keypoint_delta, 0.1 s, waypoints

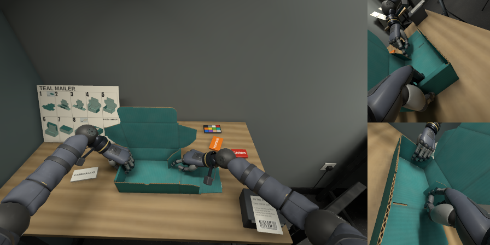R 11 645 441, -23 96 13, -85 -27 46, 0, tips 33 78 95, 29 110 121, 5 40 64, -10 37 59, -22 37 54. L -263 626 423, -5 100 0, -100 -5 8, 3, tips 16 -41 122, 18 -59 124, 4 -59 123, -12 -58 120, -27 -59 109. Base. Camera 1522, 0 64 77, 100 0 0

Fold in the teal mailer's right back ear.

R506501500501499500501499501t500501500i500502499m500500500r500500500l500500501 L500508501504501499495501500t498468481i502522490m501510496r500503499l500500500 B499500500
